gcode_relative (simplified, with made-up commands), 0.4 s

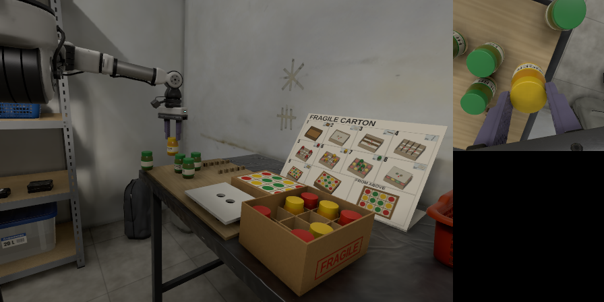R 664 327 139, 1 0 -100, -53 85 0, 39. Base. Camera 300 -546 302, 58 79 -22, 81 -58 6

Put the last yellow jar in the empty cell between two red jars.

G91 G1 X-0.9 Y-15.5 Z52.5 A0.0 B0.0 C0.0 S29.5
